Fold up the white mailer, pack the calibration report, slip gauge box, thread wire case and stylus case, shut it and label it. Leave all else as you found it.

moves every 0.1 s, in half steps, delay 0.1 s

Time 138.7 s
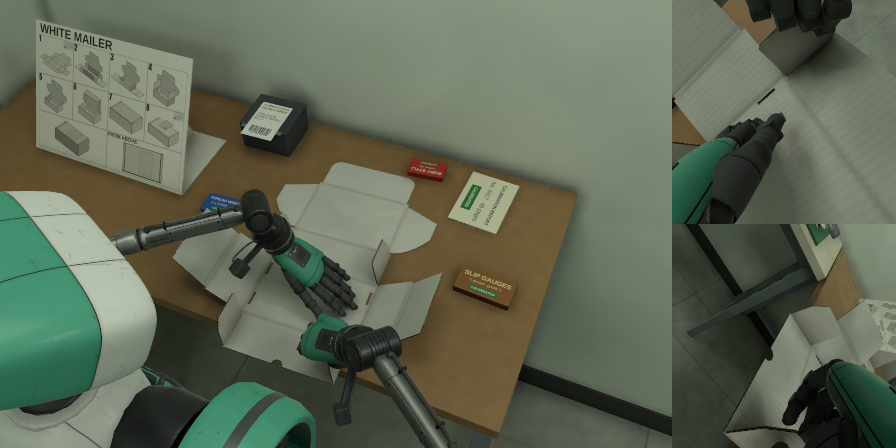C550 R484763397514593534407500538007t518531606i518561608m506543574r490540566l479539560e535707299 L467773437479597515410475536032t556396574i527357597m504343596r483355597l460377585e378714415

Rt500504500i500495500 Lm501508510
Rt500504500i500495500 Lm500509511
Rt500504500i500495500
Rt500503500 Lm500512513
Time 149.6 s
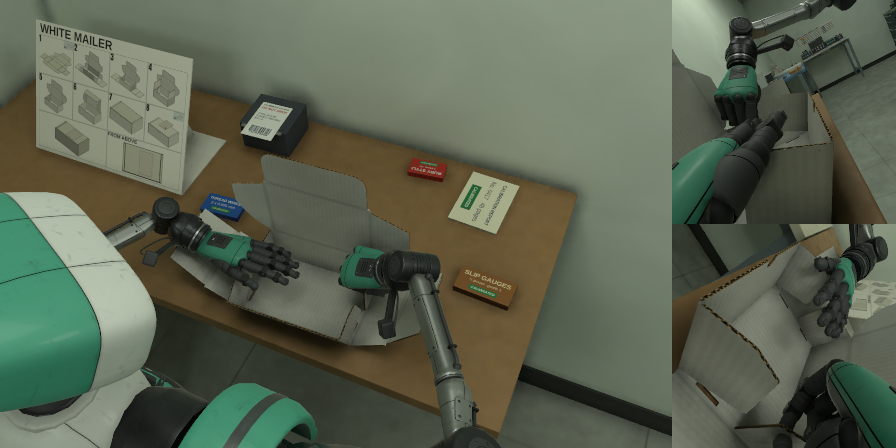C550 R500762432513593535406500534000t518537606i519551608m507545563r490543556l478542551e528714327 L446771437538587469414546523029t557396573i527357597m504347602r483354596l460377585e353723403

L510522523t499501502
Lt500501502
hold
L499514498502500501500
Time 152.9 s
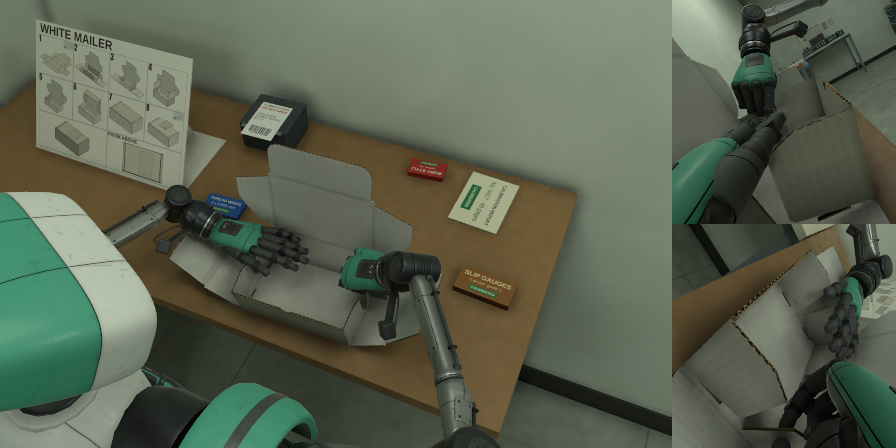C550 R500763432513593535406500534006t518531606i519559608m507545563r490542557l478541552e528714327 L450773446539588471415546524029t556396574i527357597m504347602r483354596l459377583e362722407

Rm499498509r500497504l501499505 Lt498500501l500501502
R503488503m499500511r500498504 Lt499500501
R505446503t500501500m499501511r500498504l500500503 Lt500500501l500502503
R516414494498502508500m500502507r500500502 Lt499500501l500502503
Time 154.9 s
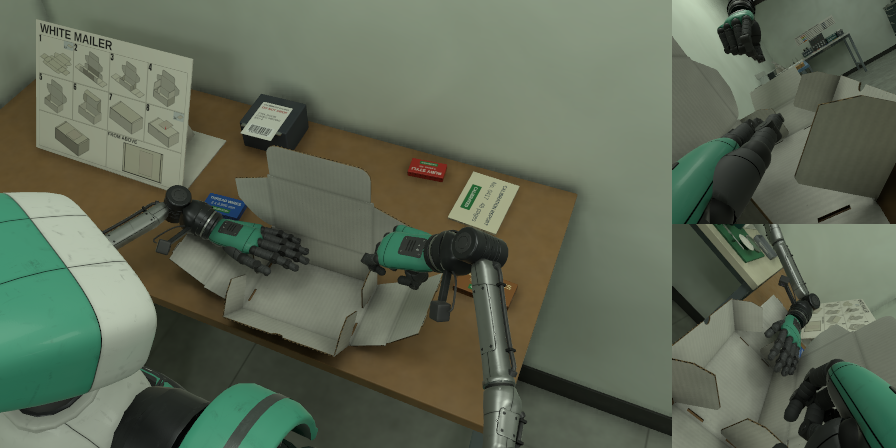C550 R511736419489596527409479537010t518529606i517566608m506544574r490540566l479539560e536706318 L450773446539588472415546525029t554396574i527357597m504347602r483354596l460377585e362722407

Rt500494508i499507509m500500509
Rt501480517i500521516m499507529
Rt499469516i503533514m498535546 Ll500501501
Rt498468508i504530505m500557539
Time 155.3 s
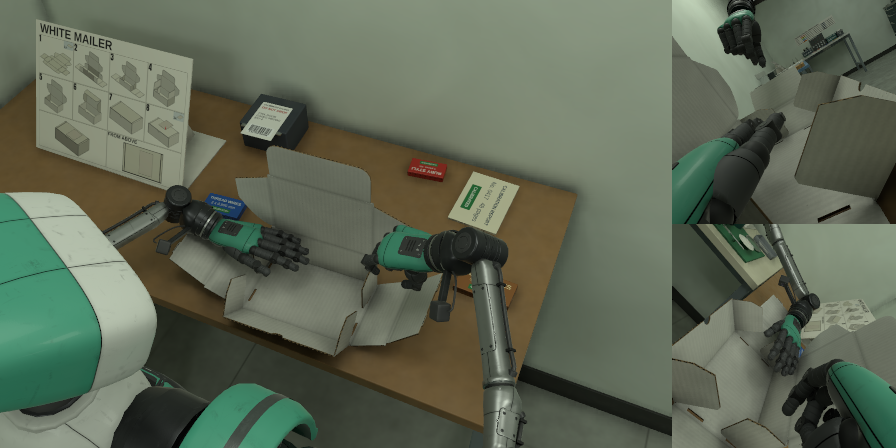C550 R511736419489596527409479537034t518516620i516582623m505546597r490540566l479539560e536706318 L450773446539588472415546525029t556396574i527357597m504347602r483354596l460377585e362722407

Ri505516499m501548518 Ll500502501
Rt498490498i505505499m502529502
Rm501512499
hold
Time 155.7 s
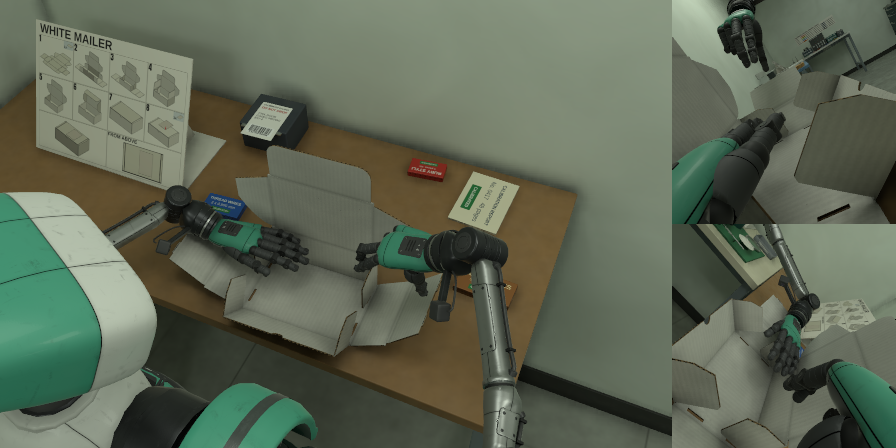C550 R511736419489596527409479537096t515489623i523605625m506603625r490540566l479539560e536706318 L450773446539588472415546525029t555396574i527357597m504347602r483354596l460378585e362722407

Ll499502502
R494506507499502498500t500504501i500495501m500494500
R481516516500502492500t500510502i500489501m500488500
R471524523502500486500t500512501i500490500m500488500 Ll500501502
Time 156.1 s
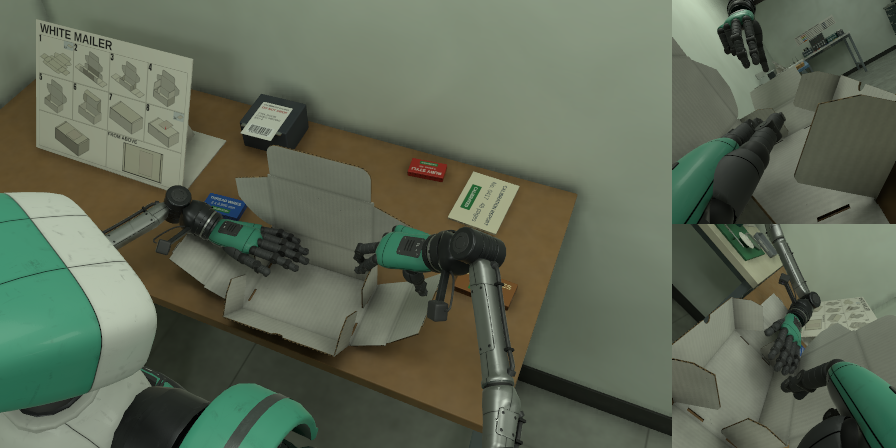C550 R510736420491596527410481538096t515490624i524600626m506602625r490540566l479539560e536706318 L450773446539588472415546525029t555396574i527357597m504347602r483354596l460379585e362722407

R466526526500500484500t500513500i500494499m500488500e495502519
R467528524501500482500t500510500i500493499m500488500 Ll500501502
R467528524502502484500t500511500i500490500m500488500 Ll500502503
R469528523502502484500t500512500i500489500m500488500 Ll500501502
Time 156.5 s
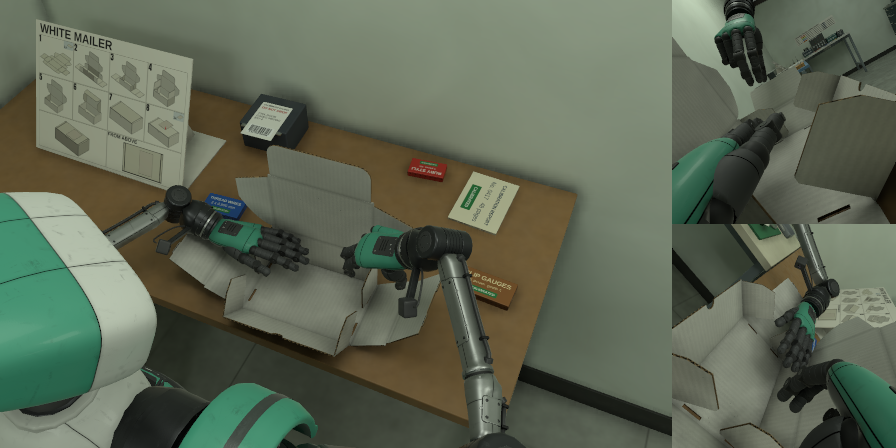C550 R503742424503596528408492538066t515506625i524588626m506586625r490540566l479539560e535707323 L450773446539588472415546525029t555396574i527357597m504347602r483354596l460378585e362722407

R473530522502500486500t500510500i500489500m500488500 Ll500501501
R480530520501500490500t500509500i500489500m500488500
R491532516t500509500i500488500m500489500 Ll500501501
R501532513501500498500t500510500m500494500
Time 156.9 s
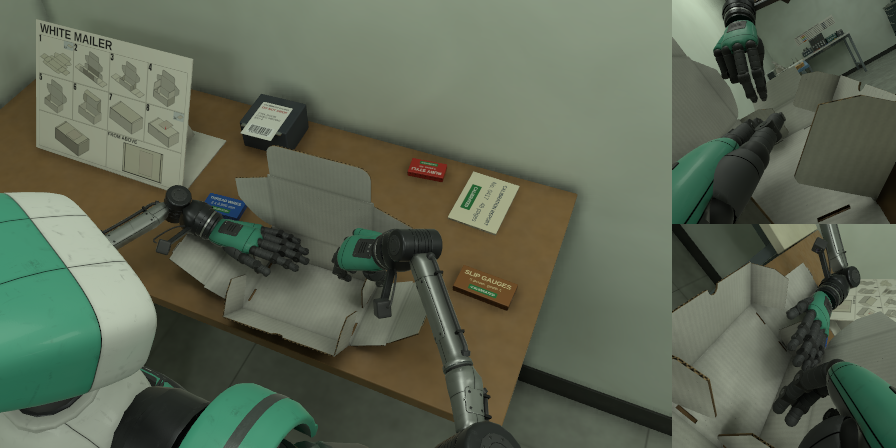C550 R499748428511595528408500539038t515519625i524573626m506570626r490540566l479539560e532709327 L450773446539588472415546525029t555396574i527357597m504347602r483354596l460378585e362722407

R504534509t500509500i500493500m500496500
R504534509t500504500
R504534509t500502499i500497499m500498499
R504528507t500501500i500499500m500500499
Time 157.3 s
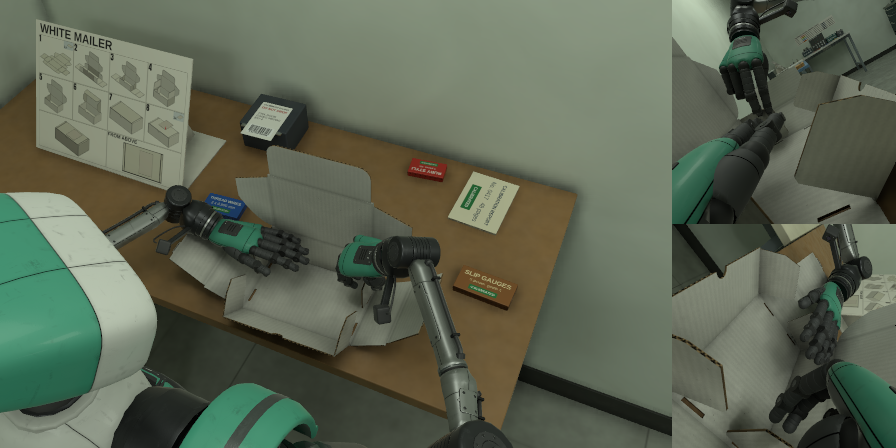C550 R499756430512595528408500539022t515528625i524564626m506564625r490540566l479539560e530712328 L450773446539588472415546525029t555396574i527357597m504347602r483354596l460377585e362722407

Rt500501500
Rm500501500 Ll499501502
R499500504t500502500i500497500m500499501
Rt500505500i500494500m500496501
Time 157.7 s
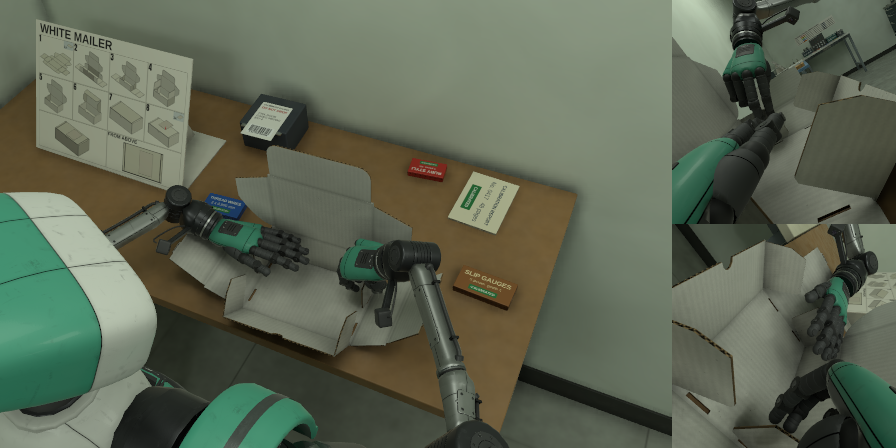C550 R500758431512595529408500539021t515529625i524564626m506565625r490540566l479539560e529712328 L450773446539588472415546525029t555396574i527357597m504347602r483354596l460376584e362722407

Rt500505500i500493500
Rt500505500i500493500m500494500
Rt500505500i500493500m500494500
Rt500505500i500493500m500494500
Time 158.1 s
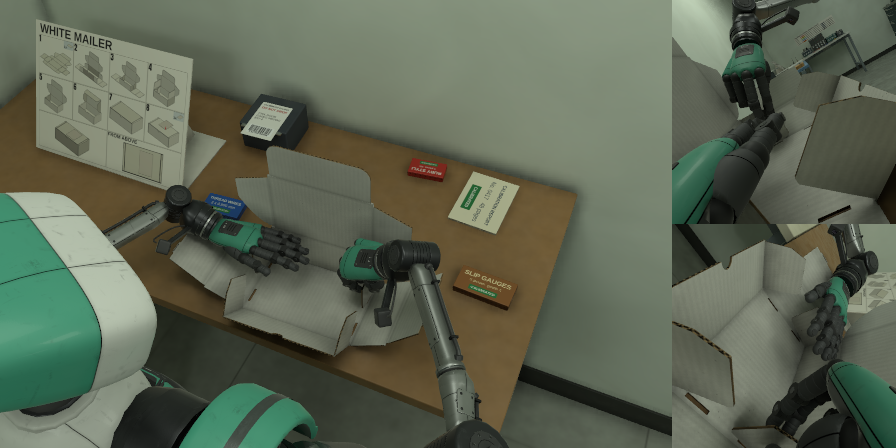C550 R499758431512595529408500539008t515534625i524556626m506559626r490540566l479539560e529712329 L450773446539588472415546525029t555396574i527357597m504347602r483354596l460377585e362722407

Rt500505500m500494500
Rt500502500
Rt501515494i497491496m500494496r500501498l500500499
R501502502t504531484i495483492m499488491r500500497l500500497
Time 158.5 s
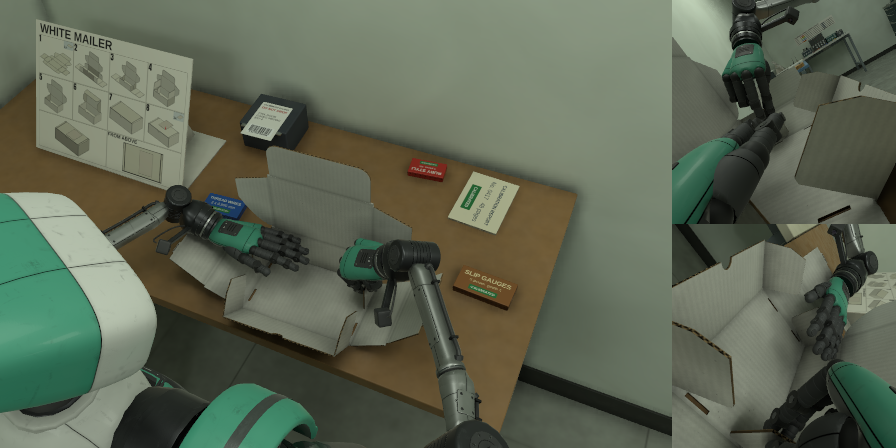C550 R499758431512595529408500539000t515537625i524552626m506553626r490540566l479539560e529712329 L450773446539588472415546525029t555396574i527357597m504347602r483354596l460377585e362722407

Rt506542474i493478488m498483488r500500497 Ll500502501
Rt506540476i495477488r500500497l501500497
Ri495476488r500500497 Ll500502501
Rr500500497l501501498 Ll500500499
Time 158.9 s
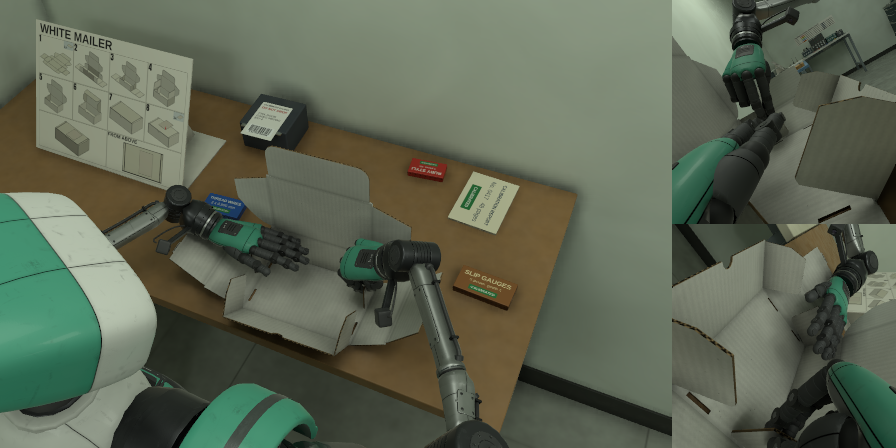C550 R500758431512595529408500539000t515540624i523551626m507552624r490540562l479539556e529712328 L450772446539588472415546525029t555396574i527357597m504347602r483354596l460379587e362722407

R499502502r500500497l500500498 Ll499500498
R500506500 Ll499499498
R501508496i493477488r500501497l500500498 Ll499499497
R503510495 Ll499498496
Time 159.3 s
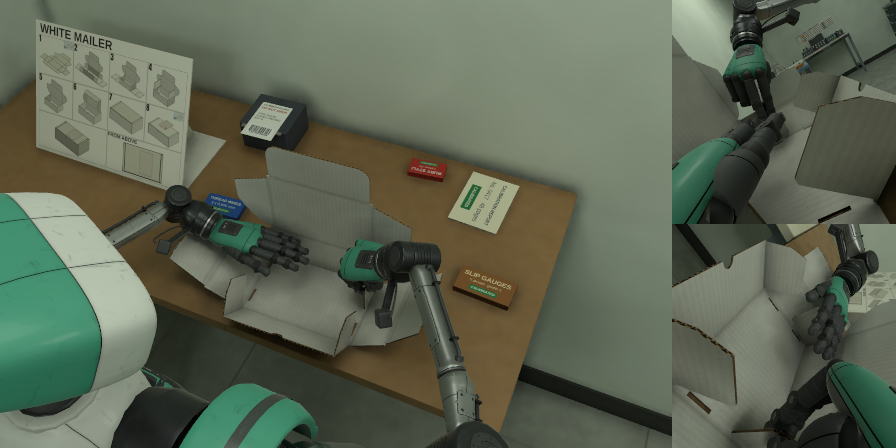C550 R500758431512595529408500539000t515540624i524551626m507552624r490540559l479539554e529712328 L450772446539588472415546525029t555396574i527357597m504347602r483354596l461379588e361722407

R503512495 Ll499497495
R503512497498500499500r500501499l500501499 Ll498497494
R501512498 Ll498497493
Ll498497493
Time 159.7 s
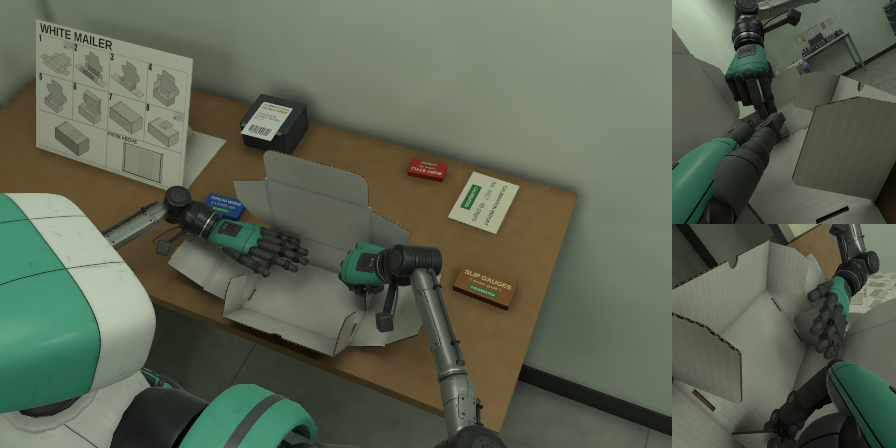C550 R500759430512595529408500539000t515540624i524551626m507552624r490541557l478540552e530712327 L450773446539588472415546525029t555396574i527357597m504347602r483354596l460376584e361722407

Rt507540476i493478488m498483490r499501499l500501499 Ll498497493
L501510498l498499498
L498478493l498501501
L492444483e464486505
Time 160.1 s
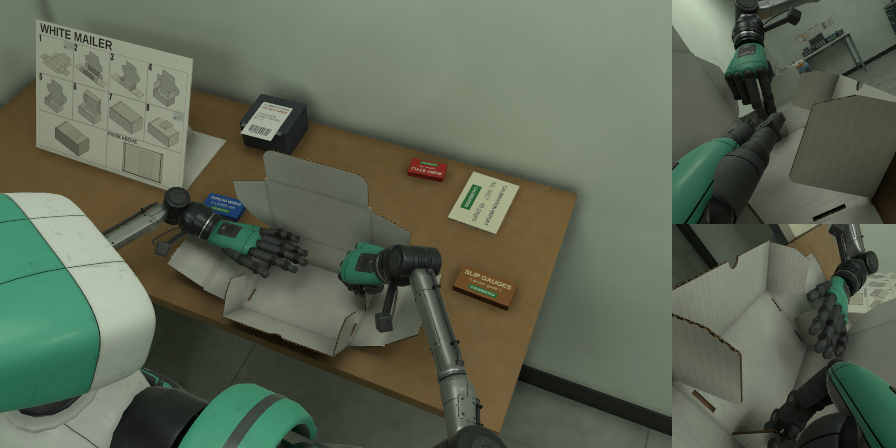C550 R500759430512595529408500539000t514540624i524550626m506552624r490542556l478542551e530712327 L449773445539588472414546524029t555396574i527357597m504347602r483354596l459373578e361722407

L478440457l500502504e436486491
L462464426496502501500l502502505e417492470
L454480409496502501500l502502505
Rm499484491r500501500 L454486409l501502503
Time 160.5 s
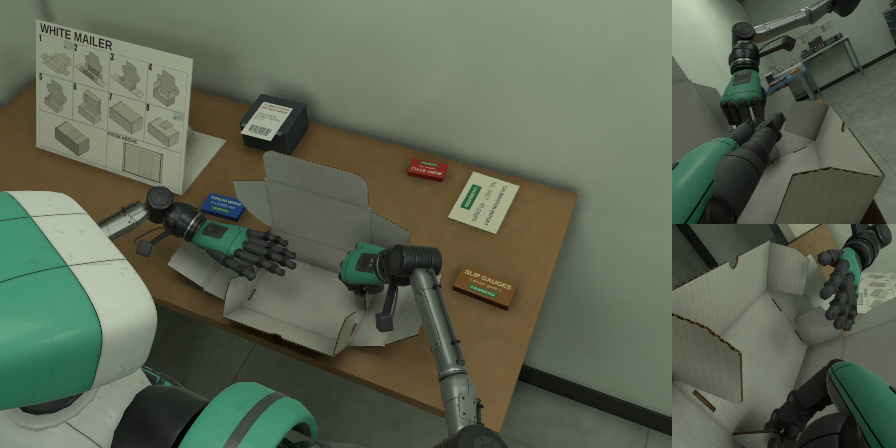C550 R500759430512595529408500539000t514540624i524550626m505552624r490542556l478542551e530712327 L444763434538587469414545523029t555396574i527357597m504347602r483354596l459375583e348720404

L468502435
L485520465498502499500
L497534489
L502538501
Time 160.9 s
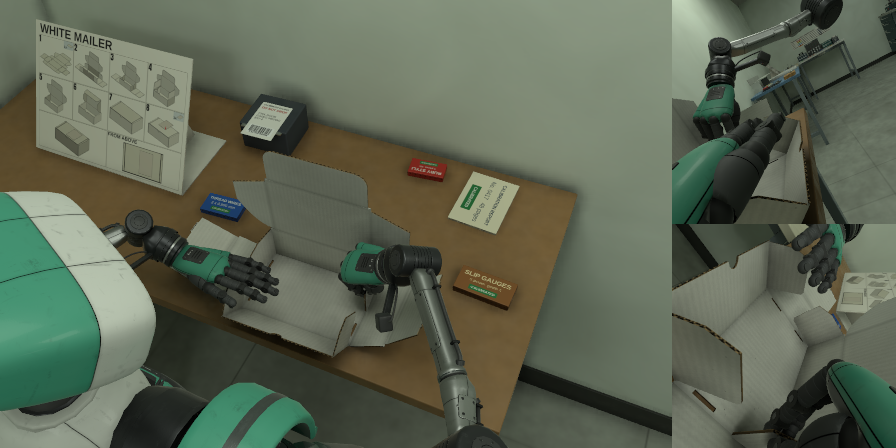C550 R500759430512595529408500539000t515540624i524551626m507552624r490543556l478542551e530712327 L438765422537587468414545524029t555396574i527357597m504347602r483354596l460377585e337720396

L507532514
L512522524
L516514531
L515510535
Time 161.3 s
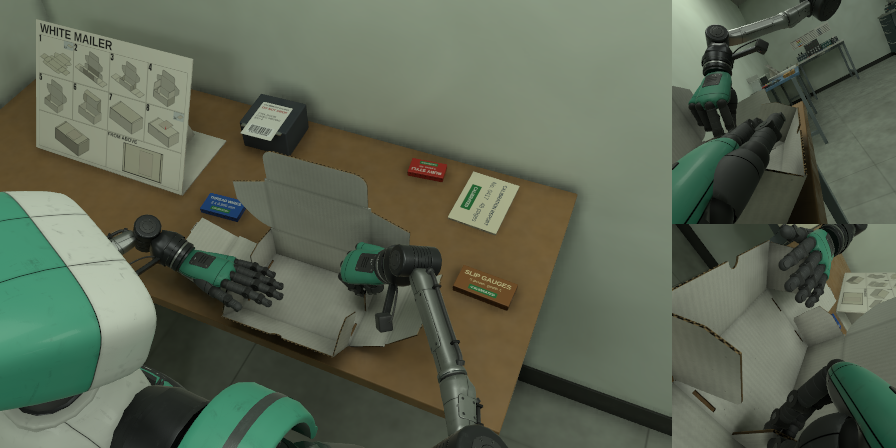C550 R500759430512595529408500539000t515540624i524551626m507552624r490543556l478542551e530712327 L440770425537587468414546524029t555396574i527357597m504347602r483354596l460377585e340722397

L515506537
L517506538
R502510501 L515512535502500501500t499500501
L516518533504500499500
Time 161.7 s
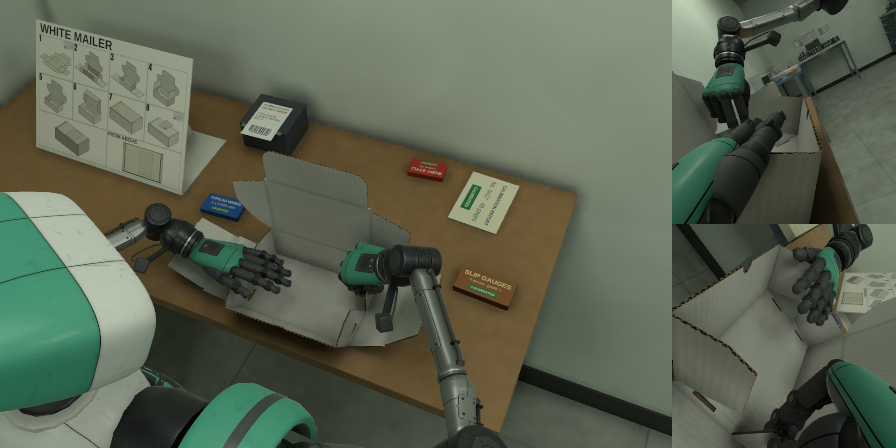C550 R500759430512595529408500539000t515540624i524551626m507552624r490543556l478542551e530712327 L443770433538587468414546524029t557396573i527357597m504347602r483354596l460377585e347723400

L515524531t497500502
L513528528504500499500t498501503
L508526517
Rt508540475 Lt500502503
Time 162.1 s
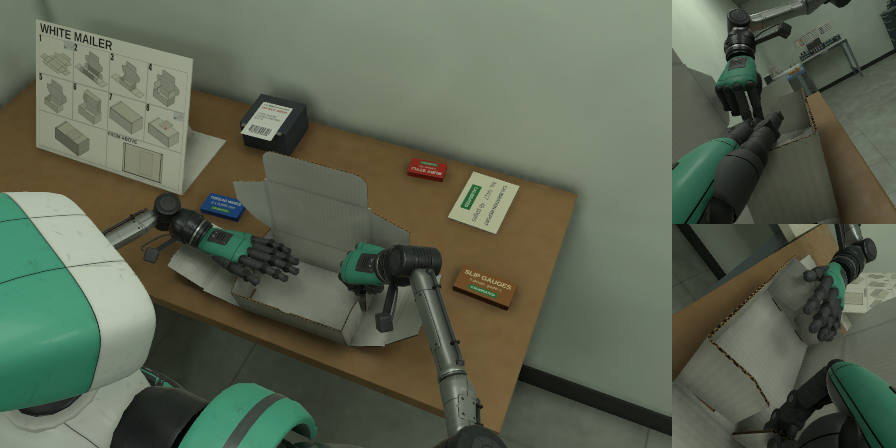C550 R500759430512595529408500539000t515540624i524551626m507552624r490543556l478542551e530712327 L446772440539587470415546525028t555395573i527357597m504347602r483354596l460377585e354723404

hold
Lt501502503
hold
L499520498t502502503
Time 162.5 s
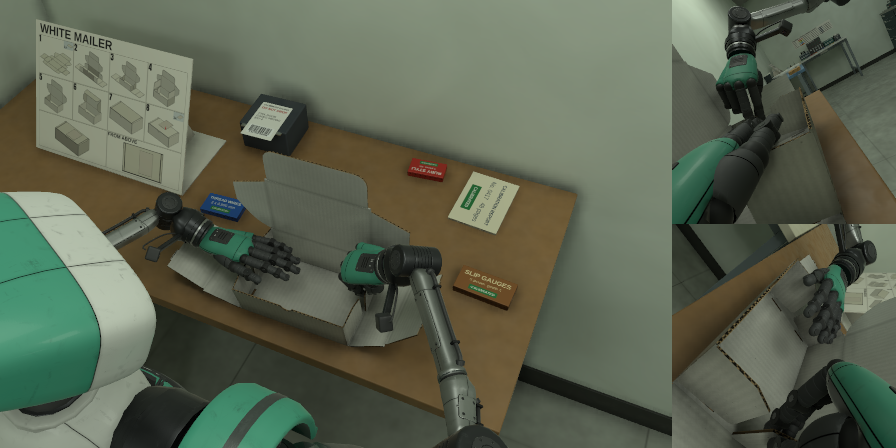C550 R500759430512595529408500539000t515540624i524551626m507552624r490543556l478542551e530712327 L446772440538587470415546525029t554395574i527357597m504347602r483354596l460377585e355723404

L501520502t502502502
L504520507t502502502
Ri493477488m498485492 L505518512t500502502
L505518512t502502502
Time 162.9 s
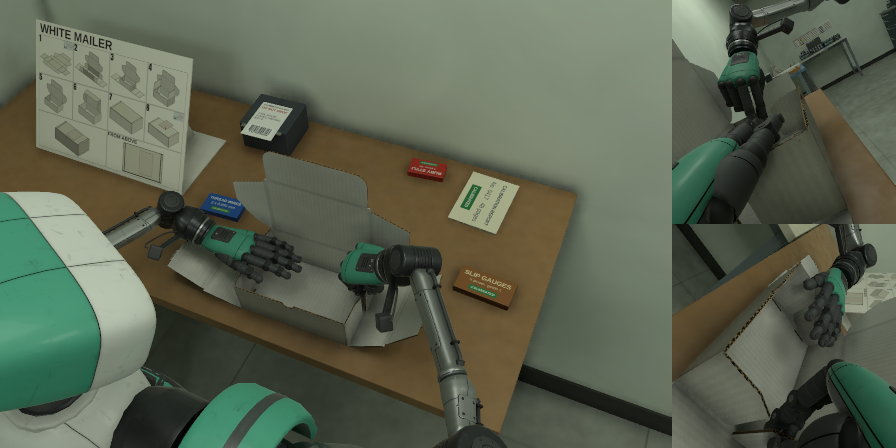C550 R500759430512595529408500539000t515540624i524551626m507552624r490543556l478542551e530712327 L447772442538587470415546525029t554396575i527357597m504347602r483354596l460377585e357723405

L502516507t504502501l500500501
hold
hold
Lt503501500l500502502
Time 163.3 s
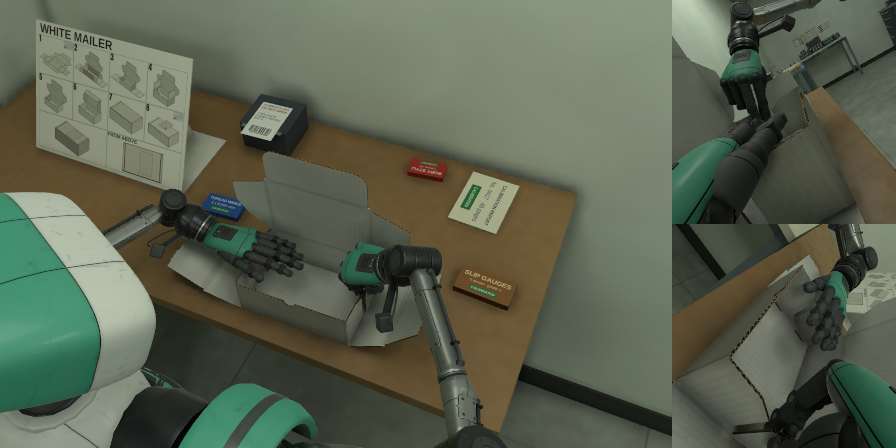C550 R500759430512595529408500539000t515540624i524551626m506552624r490543556l478542551e530712327 L448773443539587471415546526030t557397575i527357597m504347602r483354596l460376584e359723406

L498516499l500503503
R502506501 Lt501501500l500502502
R502504501t506533482i494481490m499488493 L498518499495500503500t500501501l499500499
Rt502514495i498492497m499495498 Lt500501501l499499498
Rt500499500i500501500m499500500 L497518497
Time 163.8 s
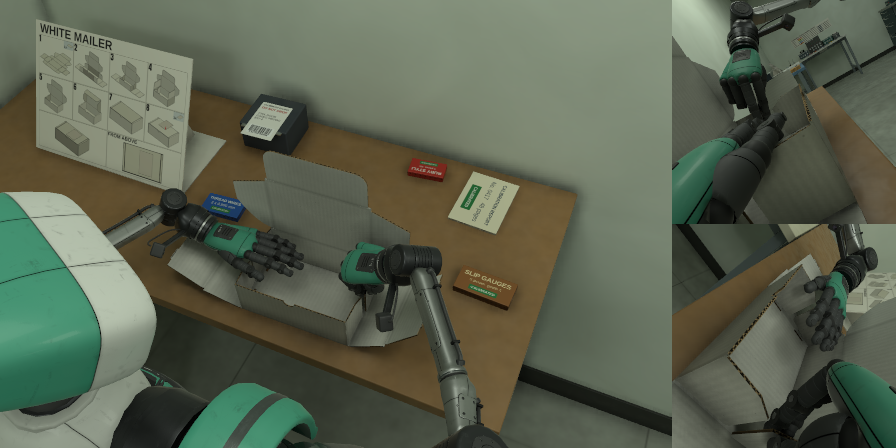C550 R500759430512595529408500539000t516540624i524551626m509552624r490543556l478542551e530712327 L448773443539587471415546526030t557397574i527357597m504347602r483354596l461378586e359723406

Rm498501500 Ll499500500
Rt500499500i500502500m500502500 Lt502501501
Rt500499500i500503500m500503500
Rt501496500i500506500m500505500r500500501l500500501 Lt500501501
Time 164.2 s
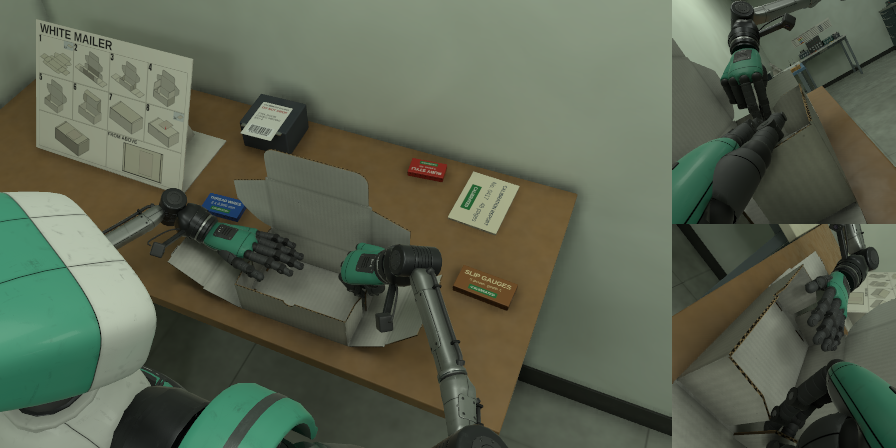C550 R500759429512595529408500539002t515537624i524553626m507554625r490543556l478542551e530712327 L448773443538588471415546526030t557397574i527357597m504347602r483354596l460377584e359723406

Rt501491500i499513500m500510500r500499502l501498503 Lt499500501
Rt500493500i499510500m500507501r500498506l501498505 Lt499500501
Rt500496500i500505500r500499504l500499503 Ll500501502
R501496502m499501500l500500502
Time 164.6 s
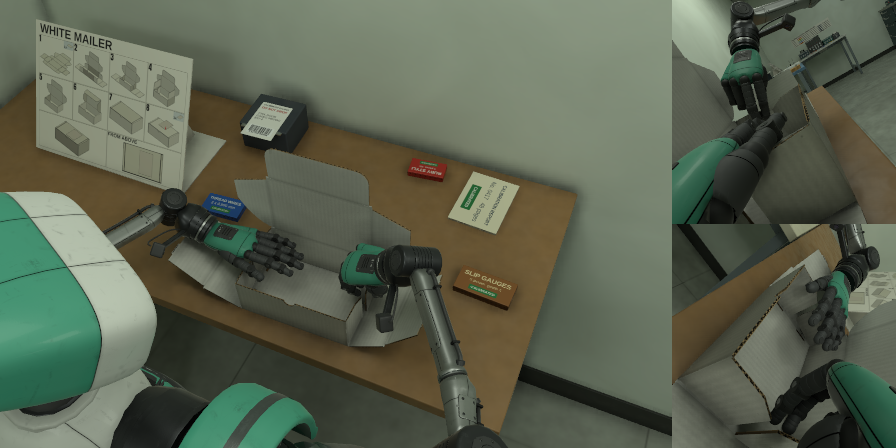C550 R500759429512595528408500539019t515529624i523564626m507563625r490541561l478540555e530712327 L448773443539588471415546526030t557397575i527357597m504347602r483354596l460377584e359723406

R501464502t500494500i500505500m499507500r500500502l500500502 Lt501501501
R504430499499500502500t500489500i500511499m500512500
R521420485499500512500t500487500i500513499m500514500r500500502 Lt501501500l500501501
R538428467498500522500i500509500r500500502l501500502
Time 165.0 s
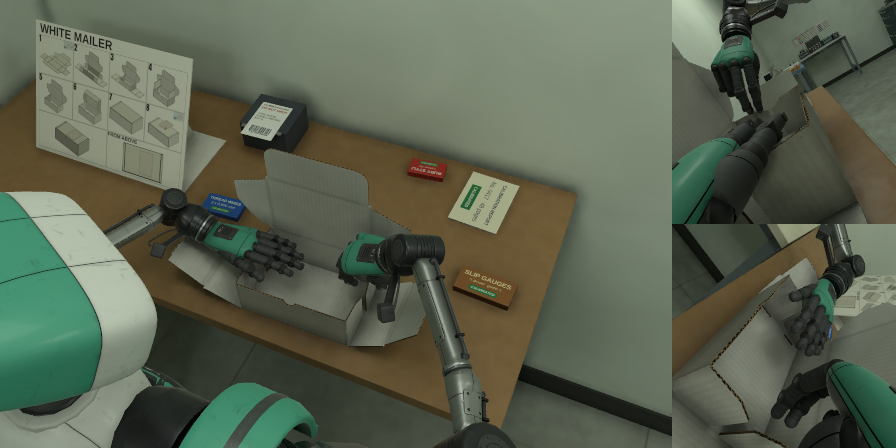C550 R501749429511595529408499539036t515522624i524572625m506573625r490541563l478540557e531710327 L448773443539588471415546526030t557397575i527357597m504347602r483354596l460377585e359723406

R551438456496500530500t500495500m500504500r500500502 Lt499500500
R554444454498498531500 Ll500501501
R537464470498498522500r500499501 Lt499500501
R515486490r500499501l500499501
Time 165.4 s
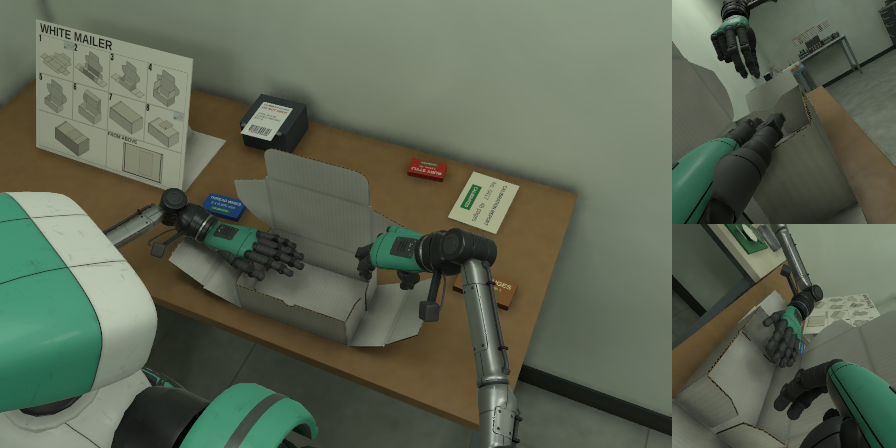C550 R510736419492596528410481538049t515515624i524579626m506579625r490541565l479540559e536706319 L448773443538588471415546526030t555396574i527357597m504347602r483354596l460377585e359723406

Lt499500501l500501501
hold
R504502501499502502500
R529504485498514508500 Lt501501501
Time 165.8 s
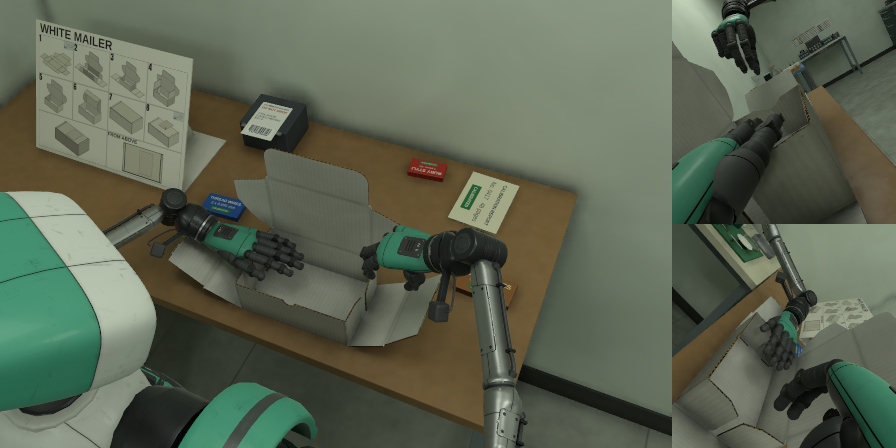C550 R511735419489596527410479538049t515514624i524579626m506579625r490540566l478539560e536705318 L448773443539588471415546526029t554396574i527357597m504347602r483354596l460377585e359723406

R558508470497530518500e514486442
R575510460498536524500
R579512459500534525500
R584520456508526525500
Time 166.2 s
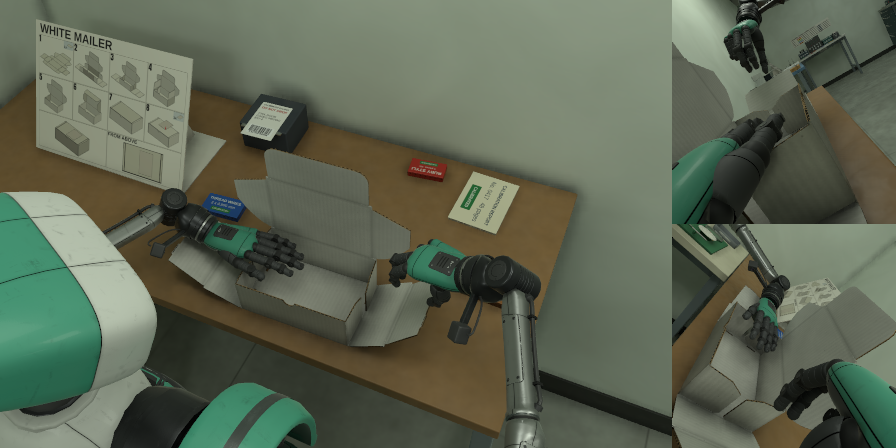C550 R523737412482594529423468556049t515514624i524579626m506579625r490540566l478539560e538703308 L448773443539588471415546526029t555396574i527357597m504347602r483354596l460377585e359723406

R590532456518520527500 Ll499501502
R581550460523514529500
R562568469525508529500
R529582485527504530500 Ll500503503
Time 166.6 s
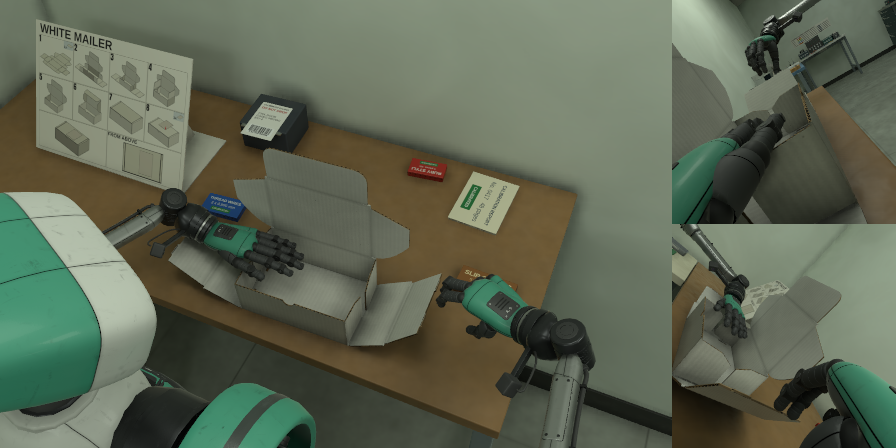C550 R539744403468584544440446559049t515514624i524579626m506579625r490540566l478539560e536706297 L448773443539588471415546526030t555396574i527357597m504347602r483354596l460377585e359723406

R494586500526498528500t500499500i500502500m500501500 Ll501504504
R451556522520492520500e467550539 Ll501502502
R417518540513486514500e476532529 Ll500500499e499500502
R409496546511480513500e481522540 Ll499499498
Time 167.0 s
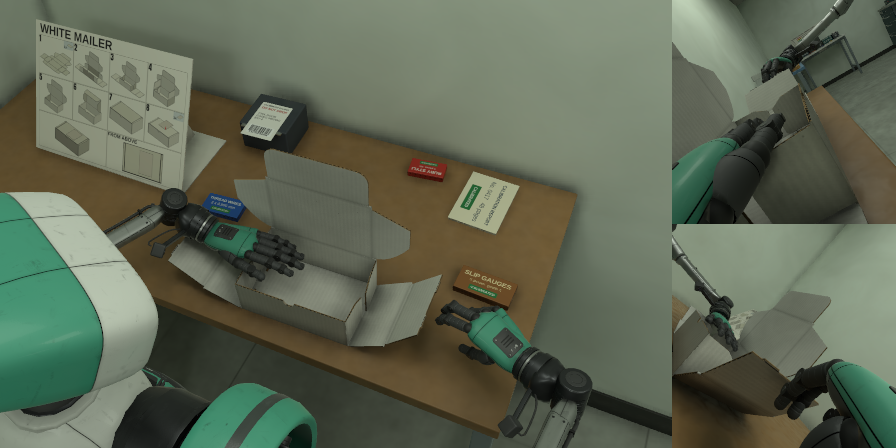C550 R532757406452567556450426546051t515514624i524580626m506580625r490540566l478539560e527720304 L448773443539588471415546526030t555396574i527357597m504347602r483354596l461379587e358723406

R415488546510472515500 Ll499498498
R419486547509468513500 Ll499500500
R419488549508466510500 Ll500500501
R419490547504470507500m500501500 Ll500500501
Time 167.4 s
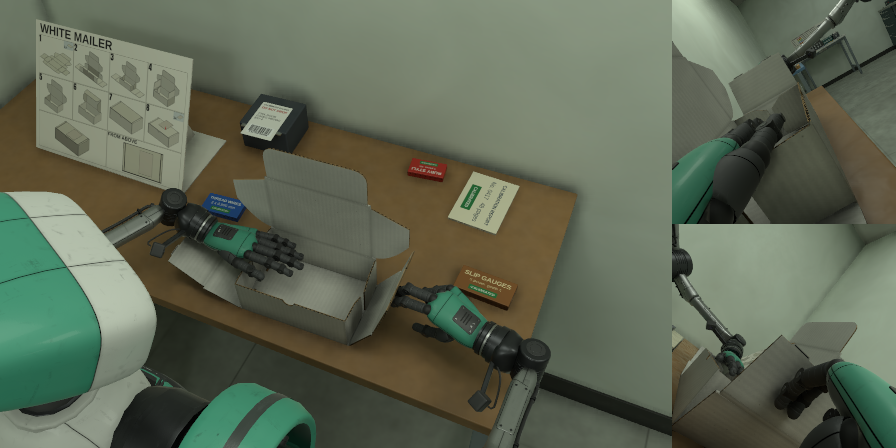C550 R516754414436559549450419531051t515514624i524580626m506580625r490540566l478539560e524722315 L448773443539588471415546526030t555396574i527357597m504347602r483354596l460377585e359722406

R420492543503478505500t500502500i500498500m500498500
R426496536499488502500t500505500i500497500 Ll500502502
R436498531497496497500t501513499i500494499m500494499r500500498l501501498e492506508 Ll500503503
R455502521492500483500t501521496i499491499m500490498r500500497l501500497 Ll500504504
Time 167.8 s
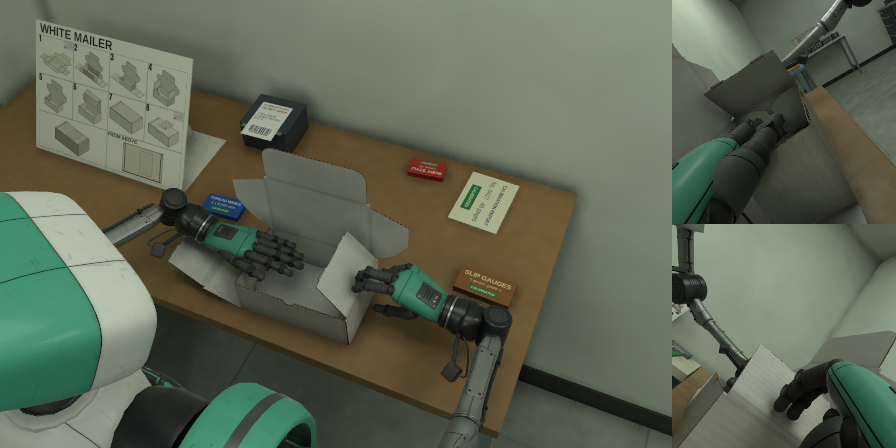C550 R500752422428556541448417522045t515517624i524576625m506578625r490540566l478539560e519724327 L448773443539588471415546526030t555396575i527357597m504347602r483354596l460377586e359722406

R478508513487500470500t501519496i499491499m500489498r500500497l501501497 Lt499500500l499499498
R490508508485500465500t499492501i500502501m500502501r500500502l500500502 Ll499497496
R490510508483502462500t499488503i501502501m500503502r500500502l500500502 Ll499496495
R490512508483502462500t499486503i501503501r500500502 Lt499500500l499497495
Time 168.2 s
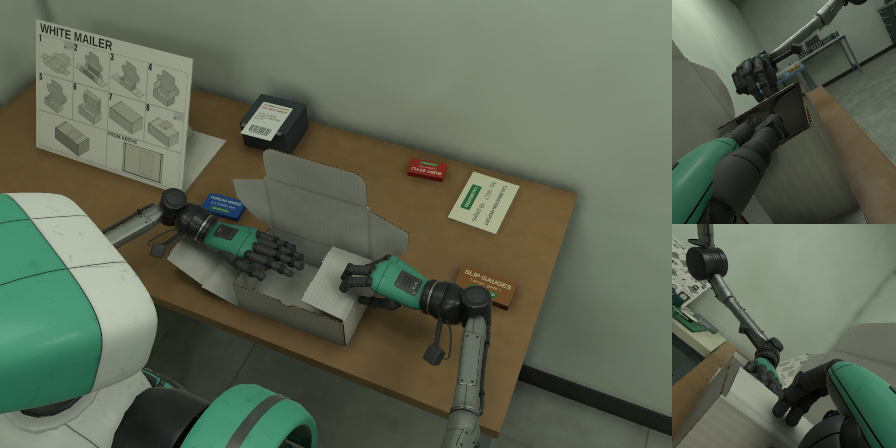C550 R496753424441573534433432529032t515526623i523573625m506573624r490540565l479539558e522722325 L448773443539588472415546526029t554396574i527357597m504347602r483354596l460379588e358722406

R492512508485500463500t500497500r500500501l500500501 Lt500500501l499498496
R494512507485500463500t500502500i500498500m500497500 Lt501500500l500499496
R495514505483500462500t500506500i500499500m500499500 Lt500500501
R495516505485500465500t501508499i499496499m500496499l500500499 Lt501501500l500500497
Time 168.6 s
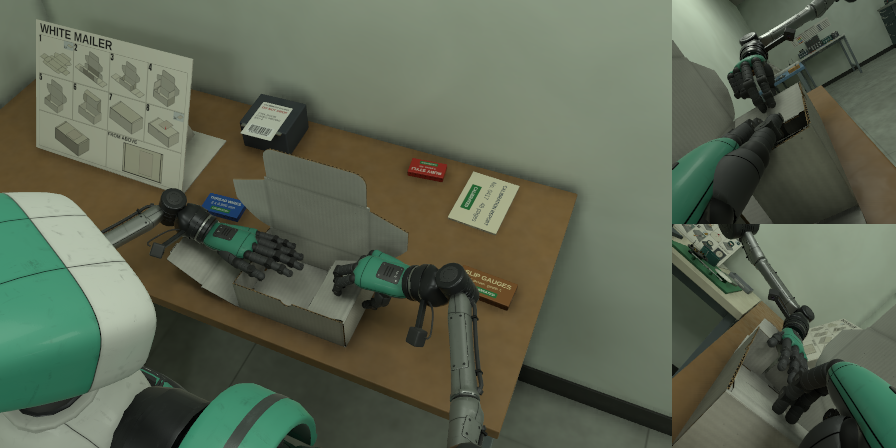C550 R494756424464590525417457536039t515520625i524574626m506574626r490540566l479539560e526718324 L448773443539588471415546526029t554395574i527357597m504347602r483354596l460377584e358722406

R495518505484500467500t501507498i499496499r500500498l500500498 Ll499499497
R499516504486500467500t500506499i500495500m500495499r500500497 Lt502502501
R501514502487500470500l501500498e510478517 Lt500500501
R502512501490500477500i500496500r500501499 Lt500501501l500500501
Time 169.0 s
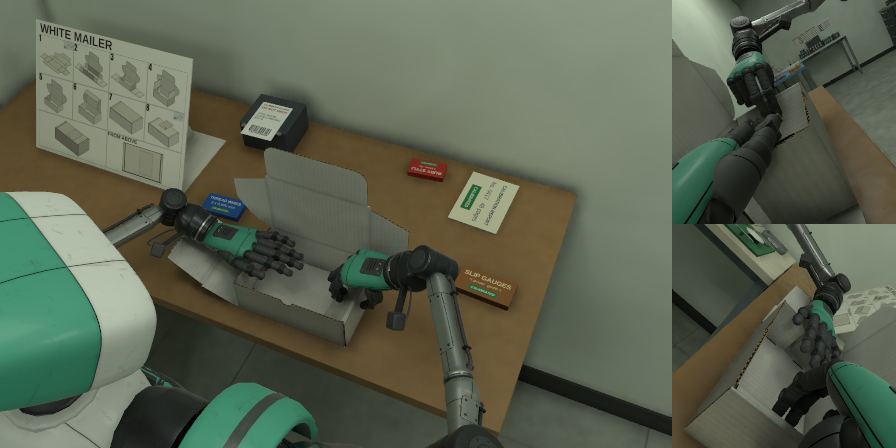C550 R494759424487598515410482539028t515528623i524571625m506570625r490540564l478539558e529713328 L448773443538588471415546526029t553395574i527357597m504347602r483354596l460376580e359722406

R504508499494500484500t500503499i500496499m500497499r500501499 Lt498500501l500501502
R506504500496500493500t500503499i500496499 Lt499501501l500501503
R509502498m500497500
R509500498499500502500t500503500i499496500 Ll500501503
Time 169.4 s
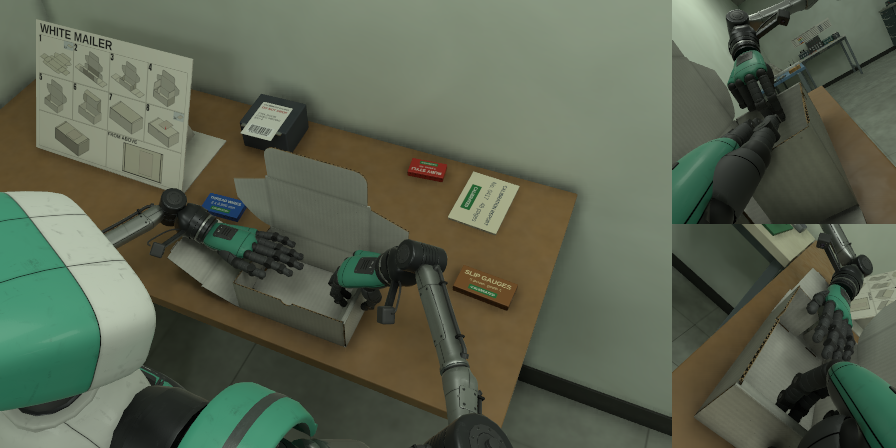C550 R495761424497599510408493540022t515531623i524569625m506568624r490541563l479539557e530711330 L448773443539588471415546526028t551395574i527357597m504347602r483354596l460375582e359722406

R509498498503500505500t500503499i499496499m500497499r500500499l500501499
R509498498504500507500t500505499i499494499m500495499 Lt502501501
R511498499506500510500t500505499i500493499m500494499r500500499 Lt501500501l500502502
R511498497505500514500t501505499m500494498r500500499l500500499 Lt502501501l500502503
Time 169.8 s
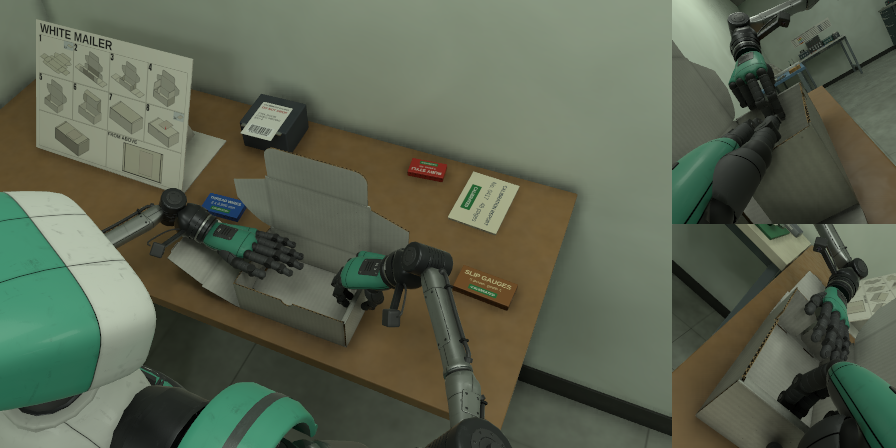C550 R496761423493599512409489539017t515535622i523568625m506567625r490541562l479540556e530711328 L448773444539588471415546526029t551395574i527357597m504347602r483354596l460376583e358722406

R511500499505500514500t501506499i499492498m500493498 Lt499500501
R511500499507500514500t501506498i499490497m499491497r500501499 Ll500502503
R509500498508500517500t501507498i499489497m499490497l500500499 Lt499500500
R511500499509500521500t501507498r500501499
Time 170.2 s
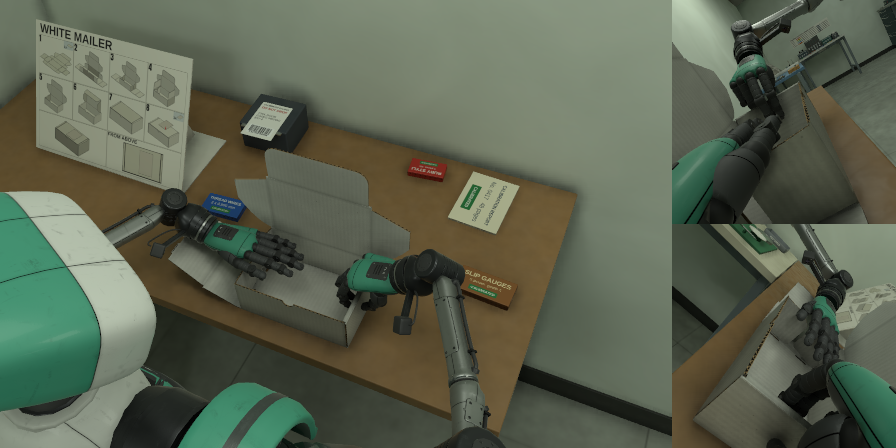C550 R497760423482597517411477538014t516538622i524567626m506567626r490541561l479540555e529713326 L448773443539588471415546527028t551395575i527357597m504347602r483354596l460377585e358722406

R509500498509500521500t501508497i498489497m500489496
R508500500507500514500t501509497i498488497r500500499 L497518497493498502500l500501501
R506498500t501510497m500488495l500501499
Ri499486496m499487494r500500499
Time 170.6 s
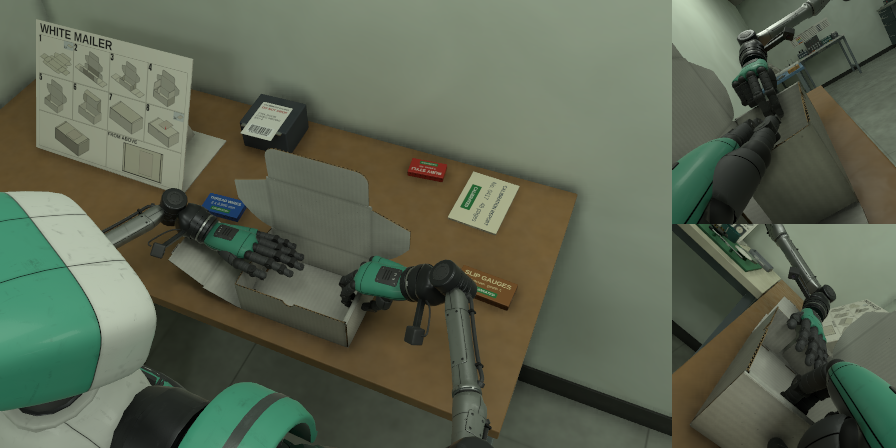C550 R497761423473594521413466537014t515539621i524567626m507567626r490542560l478540554e528715325 L448773443538588471415546527028t550395574i527357597m504347602r483354596l460377585e358722406

Rt502511496 Ll500502502
Rt502510497i498488497m499489496
Rt501504499i499496499m500496499 Ll499502502
R504498501500502500500t500499500i500501500m501501500 Ll499501501
R499498504494502490500i500501500
R490500508490500477500
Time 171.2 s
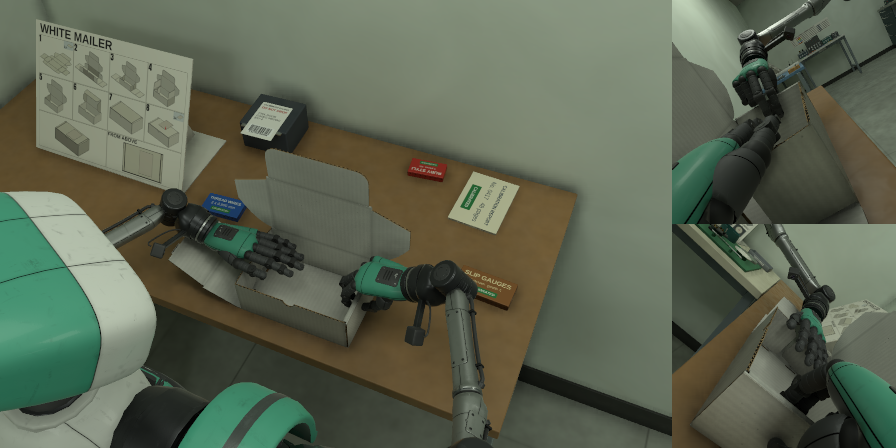C550 R497760423473594521413467538015t515538622i524569626m507569627r490542559l478541554e528715324 L448773443539588471415546526028t550395574i527357597m504347602r483354596l460378586e358722406

R485500510487498470500
R485502510487500470500
R487506509488500474500
R492508506491500479500t500499500i500494498m499496498r500498507l501498506 Ll500500501
